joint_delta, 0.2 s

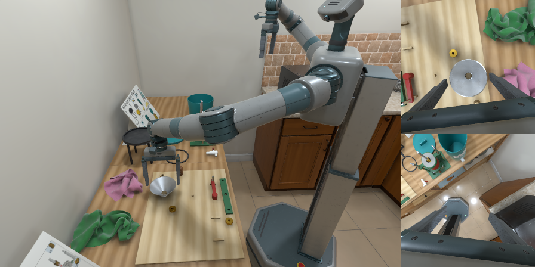R joints 121 55 -78 125 -53 108 -91, 395 -272 515, 0 0 -100, -19 -98 0, 128. L joints 83 59 -105 79 -96 76 -36, 600 549 84, -9 15 -98, 86 51 0, 128. Torso joints 842. Base. Camera 93 1114 771, 41 -76 -51, -88 -47 -1

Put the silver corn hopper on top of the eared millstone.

L485496499488498485496500 B500500500
